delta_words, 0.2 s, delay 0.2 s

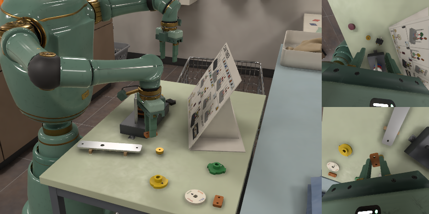R -30 556 956, 1 100 0, -41 0 91, 24. L 35 461 1412, 0 100 0, 73 0 -68, 56. Base. Camera 662, 0 44 90, 100 0 0

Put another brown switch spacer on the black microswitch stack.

R right 5 up 49 away 59 cw 14 close 14 L right 0 B500500500
